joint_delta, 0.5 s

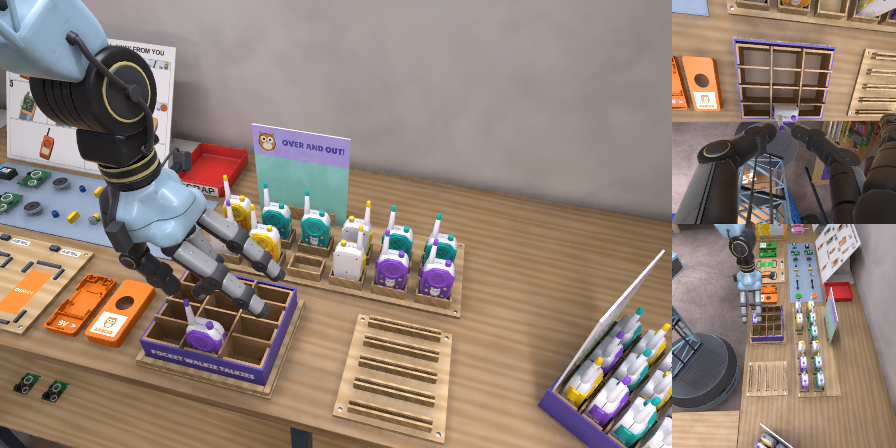R joints -54 34 -26 125 16 26 80, 519 245 167, 6 -11 -99, 46 -88 12, 18, tips 0 -21 175, 30 122 159, 0 20 178, -30 123 159. Torso joints 605. Camera 341 -167 650, 57 48 -67, 66 -75 3

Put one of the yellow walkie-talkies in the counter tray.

R538564505334501603496501t500499500i500503498r500502499
